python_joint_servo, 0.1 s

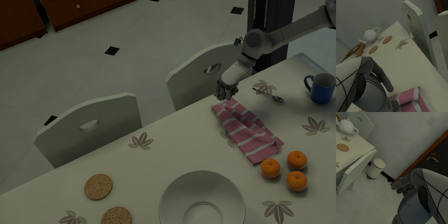R joints 111 31 -69 90 -103 93 -98, 552 104 401, 0 0 -100, 100 0 0, 104, tips 9 -10 133, 25 112 135, 7 113 135, -11 113 131. L joints -19 93 -19 126 16 -38 84, 476 510 81, 11 2 -99, -98 -17 -11, 9, tips 17 -33 122, 18 -68 124, 7 -47 80, -11 -44 71. Torso joints 666. Camera 956 1273 1057, -20 -63 -75, -89 45 -13
right.servo_j([1.940, 0.542, -1.206, 1.578, -1.794, 1.625, -1.704])
right.gripper.move(0.104)
right.move_thumb(0.009, -0.010, 0.133)
right.move_index(0.025, 0.112, 0.135)
right.move_middle(0.007, 0.113, 0.135)
right.move_ring(-0.011, 0.113, 0.131)
left.servo_j([-0.338, 1.630, -0.324, 2.198, 0.280, -0.663, 1.464])
left.gripper.move(0.009)
left.move_thumb(0.017, -0.033, 0.122)
left.move_index(0.018, -0.068, 0.124)
left.move_middle(0.007, -0.047, 0.080)
left.move_ring(-0.011, -0.044, 0.071)
torso.move(0.666)

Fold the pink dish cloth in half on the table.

right.servo_j([1.940, 0.541, -1.206, 1.577, -1.794, 1.625, -1.704])
left.servo_j([-0.342, 1.601, -0.334, 2.189, 0.257, -0.662, 1.456])
left.move_thumb(0.016, -0.032, 0.122)
left.move_middle(0.006, -0.047, 0.081)
left.move_ring(-0.011, -0.044, 0.072)
